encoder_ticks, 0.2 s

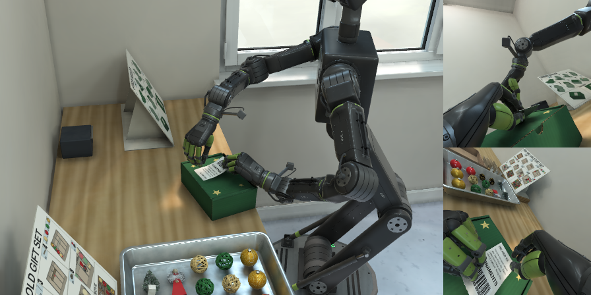R joints 70 -13 -81 66 55 -54 18, 455 264 919, 3 6 -100, 46 88 7, 6, tips 14 36 125, 21 57 125, 4 58 125, -13 58 122, -28 60 110. L joints -25 65 -32 118 72 51 -21, 371 250 907, 82 -38 -42, -47 -2 -88, 0, tips 16 -39 125, 23 -50 124, 5 -49 122, -10 -43 56, -22 -42 51. Torso joints 442. Base. Camera 188 1630 1791, 12 -85 -51, -99 -16 2
2840,1905,1124,2805,2671,1433,2250,6,14,36,125,21,57,125,4,58,125,-13,58,122,-28,60,110,1762,2787,1682,3390,2864,2633,1807,0,16,-39,125,23,-50,124,5,-49,122,-10,-43,56,-22,-42,51,442,0,0,2048

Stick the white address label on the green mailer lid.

2854,1898,1102,2800,2683,1446,2266,6,15,36,125,21,58,126,4,57,125,-13,58,122,-28,60,110,1760,2790,1684,3394,2868,2633,1804,0,17,-54,119,21,-42,120,5,-43,118,-10,-44,56,-21,-41,51,441,0,0,2048
